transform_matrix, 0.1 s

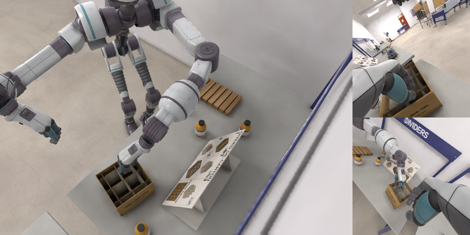R 660 -520 376, 0 -1 -100, 76 65 -1, 14, tips 22 41 153, 34 75 155, 9 75 155. L 789 -282 131, -1 -8 -100, -14 99 -8, 8, tips 22 -48 153, 30 -77 155, 6 -77 154. Base. Camera 1318 -330 1213, -51 27 -82, 46 89 1
right matrix: -0.649 0.761 -0.004 0.660 0.761 0.649 -0.010 -0.520 -0.005 -0.009 -1.000 0.376; gripper: 0.014; thumb: 0.022 0.041 0.153; index: 0.034 0.075 0.155; middle: 0.009 0.075 0.155
left matrix: -0.990 -0.144 -0.010 0.789 -0.143 0.987 -0.078 -0.282 0.021 -0.076 -0.997 0.131; gripper: 0.008; thumb: 0.022 -0.048 0.153; index: 0.030 -0.077 0.155; middle: 0.006 -0.077 0.154
base: 0.000 0.000 0.000

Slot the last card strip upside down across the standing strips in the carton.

right matrix: -0.649 0.761 -0.004 0.660 0.761 0.649 -0.010 -0.521 -0.005 -0.009 -1.000 0.376
left matrix: -0.990 -0.144 -0.010 0.789 -0.143 0.987 -0.078 -0.282 0.021 -0.076 -0.997 0.137; index: 0.030 -0.078 0.155
